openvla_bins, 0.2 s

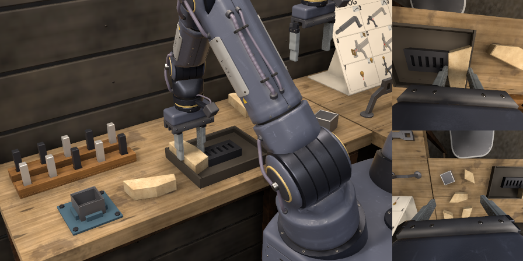R 292 -204 1241, 3 88 47, -80 31 -52, 110. L -13 50 1175, 3 88 48, -86 27 -44, 46. Base. Camera 644, -3 -88 -47

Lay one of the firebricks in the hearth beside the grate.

128 128 128 128 128 128 255 128 130 129 128 128 128 79 128 128 128
